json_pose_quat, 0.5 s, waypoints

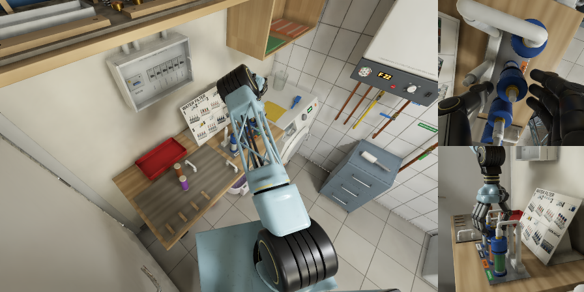R 879 -204 162, 0 -1 -100, -64 -77 1, 67, tips 0 -45 176, 30 43 178, 0 45 178, -30 43 178. Camera 15 189 1045, 61 -12 -78, -19 -98 0
{"arm": {"position": [0.879, -0.204, 0.162], "rotation": [0.006, 0.941, -0.339, 0.002], "gripper": 0.067, "thumb": [0.000, -0.045, 0.176], "index": [0.030, 0.043, 0.178], "middle": [0.000, 0.045, 0.178], "ring": [-0.030, 0.043, 0.178]}}

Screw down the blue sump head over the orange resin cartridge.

{"arm": {"position": [0.880, -0.204, 0.191], "rotation": [0.004, 0.941, -0.339, 0.000], "thumb": [0.000, -0.046, 0.176], "middle": [0.000, 0.045, 0.179]}}
